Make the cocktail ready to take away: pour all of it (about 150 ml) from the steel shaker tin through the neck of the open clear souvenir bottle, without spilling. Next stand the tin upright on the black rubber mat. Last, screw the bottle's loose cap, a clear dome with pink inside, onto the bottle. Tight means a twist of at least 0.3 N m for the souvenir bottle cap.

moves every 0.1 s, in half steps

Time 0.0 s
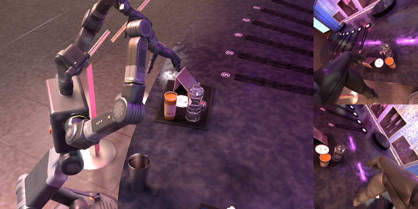C538 R514699568500600500595500532096t515488623i521606624m504606625r487607622l472604602e483708508 L486693632500600500405500468096t515512623i521394624m504394625r487393622l472396602e428698671

R498498501 L498498501
R498492501 L498492501
R496478501e498482501 L496480501e498482499
R494462502e496464499 L494464502e496464501
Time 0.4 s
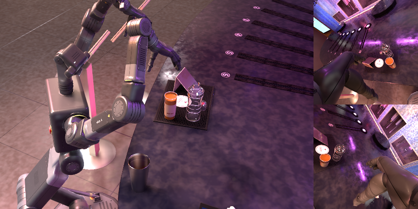C538 R514697567500600500595500532096t515488623i521606624m504606625r487607622l472604602e482707508 L485691632500600500405500468096t515512623i521394624m504394625r487393622l472396602e428697671

R494446502e496450501 L494448502e497452497
R498442501e496450507 L498440501e499450490
R501446502e498452507 L501444502e500452492
R502452501e499454502 L502452501e499456498
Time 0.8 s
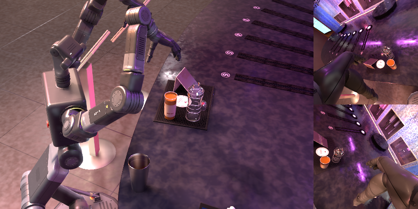C538 R514686567500600500595500532096t515488623i521606624m504606625r487607622l472604602e481697509 L485680632500600500405500468096t515512623i521394624m504394625r487393622l472396602e428686669

R502458501e500458500 L503458503e501458502
R501458504e500458500 L501458502e501458502
R499464504e501460496 L499464502e500460506
R499476502e502472493 L498478501e501472510
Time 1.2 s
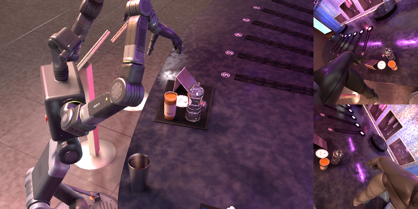C538 R514679568500600500595500532096t515488623i521606624m504606625r487607622l472604602e481688509 L486673632500600500405500468096t515512623i521394624m504394625r487393622l472396602e428678670

hold
hold
hold
L496496501
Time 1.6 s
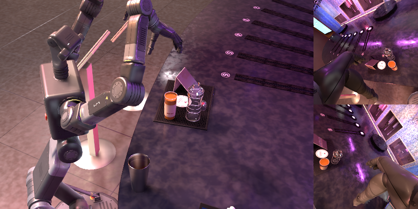C538 R515678568500600500595500532096t515488623i521606624m504606625r487607622l472604602e482687508 L486672632500600500405500468096t515512623i521394624m504394625r487393622l472396602e428676671

hold
R498500499 L497498503
R500508492503502497500e496506478 L499502504496498501500
R505518480509504495500 L504506507490496501500e494502510
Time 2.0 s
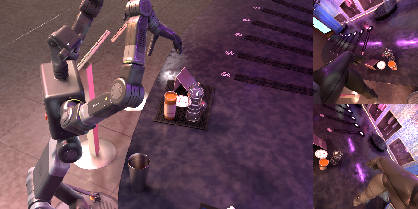C538 R515679567501600502595498531096t515488623i521606624m504606625r487607622l472604602e482688507 L486672632499600498405499468096t515512623i521394624m504394625r487393622l472396602e428677671

R508534462516506491500 L509514510482492503500e489504520
R514550446522508488500 L512520513474490505500e487506527
R518566431527510484500 L517526516469486507500e486510533
R522574421531512483500 L518528520465484508500e485512535
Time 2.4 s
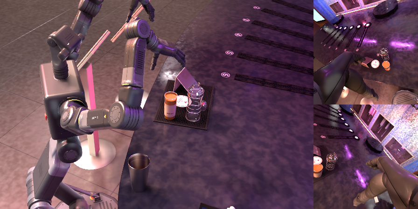C538 R519690556511598517596485524096t515488623i521606624m504606625r487607622l472604602e482700490 L489677634497598480409489461096t515512623i521394624m504394625r487393622l472396602e426678676

R521580417532512481500 L518530520463482508500e492520538
R521580419532512481500 L516532519461482509500e501528539
R520580422533512483500 L514532519463482510500
R522580421533512483500 L512530520464482512500
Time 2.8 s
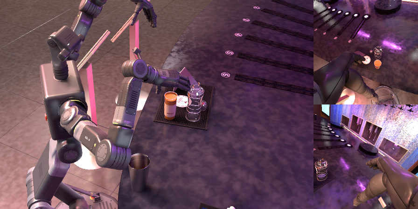C538 R524707540525589538595469510096t515488623i521606624m504606625r487607622l472604602e472723467 L493684636495589454415472455096t515512623i521394624m504394625r487393622l472396602e425683683

R522578421532512481500 L511528518464482512500
R522582421532514481500 L511528516464482512500
R521582419532514481500 L511528516464482514500
R520580422532512481500e371578469 L510526514466482513500
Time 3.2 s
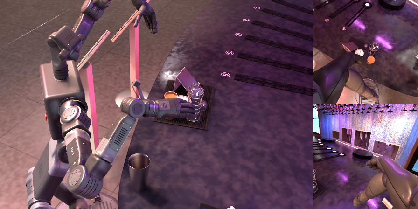C538 R530723524541574553589456493096t515488623i521606624m504606625r487607622l472604602e448743454 L495689638494574433425453454096t515512623i521394624m504394625r487393622l472396602e426690691

R522580421532512481500 L510526514465482516500
R522580423532512481500 L508526512465482516500
R524584423533512483500 L508524514466482518500
R524584423534514480500e424542509 L508522512467482517500
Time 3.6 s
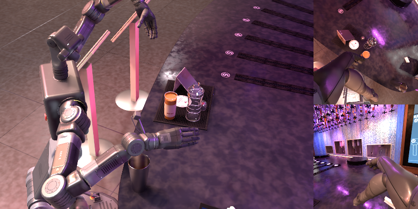C538 R534738510552557563583449477096t515488623i521606624m504606625r487607622l472604602e426755451 L497693639496557418435436458096t515512623i521394624m504394625r487393622l472396602e426697697

R525582425532514481500e445540511 L507522510467482517500
R522578430531512483500 L507520510467484517500
R514568440527508486500 L505518511471486516500
R506556453523504492500 L503514512477488515500
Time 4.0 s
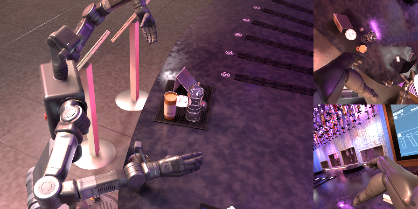C538 R539755494564534569574447458096t515488623i521606624m504606625r487607622l472604602e416758453 L498697641501536407449420468096t515512623i521394624m504394625r487393622l472396602e425703702

R498548461517502495500 L501512510479488514500
R481552468519496501500 L503514510475486515500
R461554471521490507500 L505516509470486519500
R440558479519480516500 L505516509469484521500
